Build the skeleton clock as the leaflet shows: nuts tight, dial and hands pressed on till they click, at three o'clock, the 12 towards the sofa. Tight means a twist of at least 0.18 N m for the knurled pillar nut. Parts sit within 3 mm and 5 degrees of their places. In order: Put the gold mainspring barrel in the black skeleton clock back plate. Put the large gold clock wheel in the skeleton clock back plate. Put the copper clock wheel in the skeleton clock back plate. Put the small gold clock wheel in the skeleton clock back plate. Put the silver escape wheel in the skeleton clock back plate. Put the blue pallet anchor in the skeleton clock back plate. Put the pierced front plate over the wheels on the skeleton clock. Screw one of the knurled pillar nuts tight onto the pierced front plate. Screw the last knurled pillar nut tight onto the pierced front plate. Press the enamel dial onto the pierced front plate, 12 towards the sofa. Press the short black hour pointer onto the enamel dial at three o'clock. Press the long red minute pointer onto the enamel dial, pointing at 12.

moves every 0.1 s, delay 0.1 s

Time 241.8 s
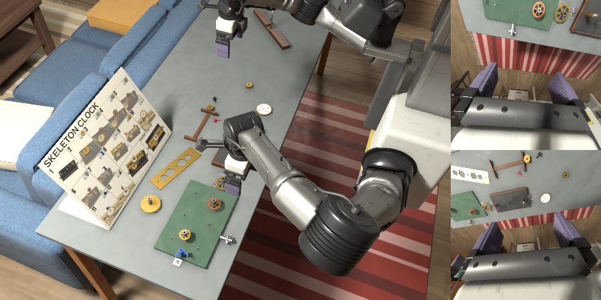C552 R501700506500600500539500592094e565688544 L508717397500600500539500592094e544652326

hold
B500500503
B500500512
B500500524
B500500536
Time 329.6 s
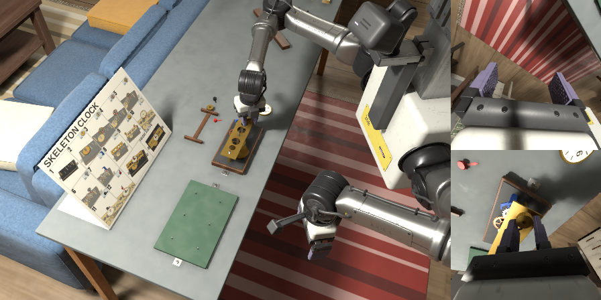C552 R519766486500600500595500531027e542709564 L547717356500600500487500599094e614652313

R495500536
R488500540
R489500523
R496501493e492497492
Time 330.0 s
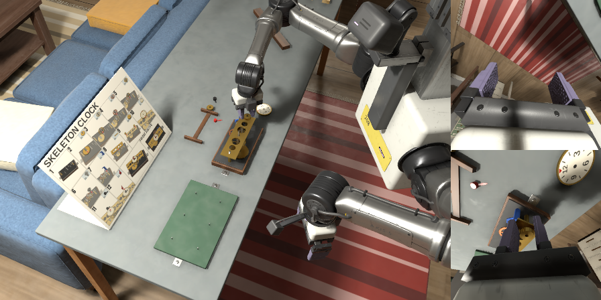C552 R516766498500600500595500531027e549709571 L547717356500600500487500599094e614652313

R505501465e477497478
R512500462e477498475
R512499478
R505499507
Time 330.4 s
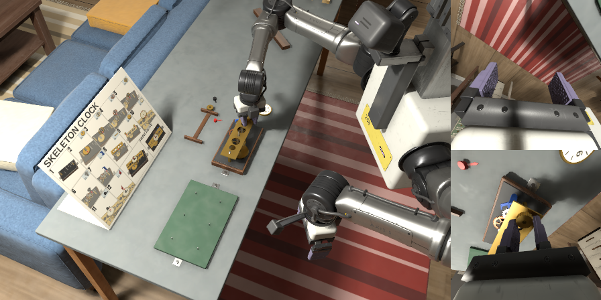C552 R519766486500600500595500531027e542708564 L547717356500600500487500599094e614652313

R495500535
R488501540
R489501523
R496501493
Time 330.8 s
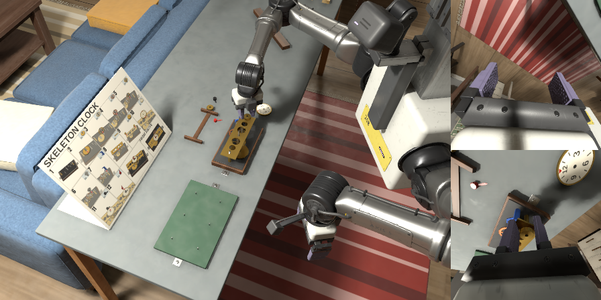C552 R515767497500600500595500531027e549709571 L547717356500600500487500599094e614652313

R505500465
R512500462e478498477
R512499478
R505499507
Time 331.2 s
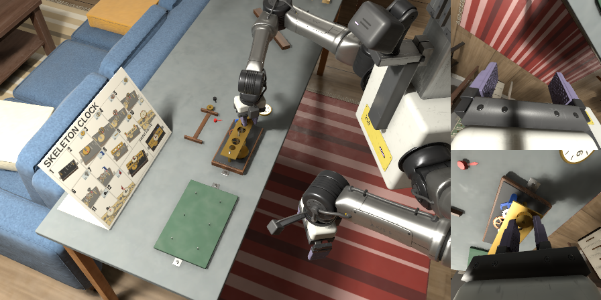C552 R519766486500600500595500531027e542708564 L547717356500600500487500599094e614652313

R495500535
R488500540
R489500524
R496501494
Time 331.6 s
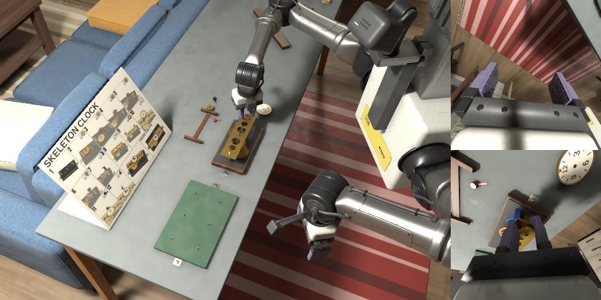C552 R515766498500600500595500530027e549709571 L547717356500600500487500599094e614652313

R505500465e477498477
R512500461e477498477
R512500478e489499488
R505500507e507501507
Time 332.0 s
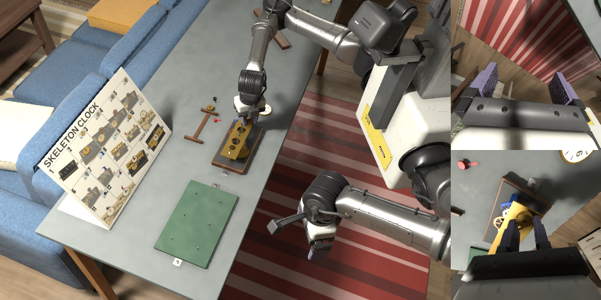C552 R519766486500600500595500531027e542708564 L547717356500600500487500599094e614651313

R495500535e523499524
R492500534
R498501508
R503502488
